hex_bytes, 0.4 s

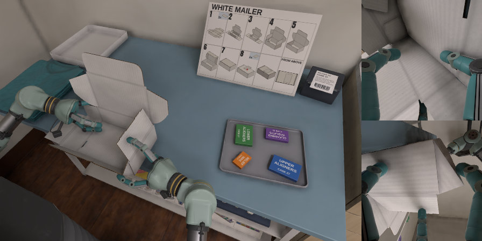R -174 581 361, -81 6 59, -48 -65 -59, 120, tips 0 -69 147, 59 34 147, -58 34 147. L -326 601 529, 90 43 -11, -44 89 -12, 76, tips 0 43 145, 41 -24 147, -41 -24 147. Base. Camera 1511, -4 76 65, 100 6 0

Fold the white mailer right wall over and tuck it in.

78E7BC8288638CE7AA4318008138027E47EB7FE8098008008007FE805800800800477800800800800800800800800800800800800
